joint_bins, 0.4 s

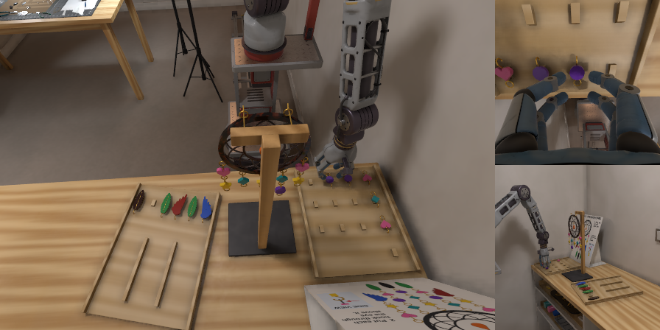R joints -20 50 108 0 22 110, 720 182 850, 0 0 -100, 0 -100 0, 33, tips 18 -24 146, 18 25 147, -18 24 146, -18 -24 147. Torso joints 513. Base. Camera 1146 -105 1551, -56 1 -83, 6 100 -2

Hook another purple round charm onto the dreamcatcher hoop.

128 132 126 128 125 128 66 128 128 128 128 128 128 128 128 128 128 128 128 128 128 128 128
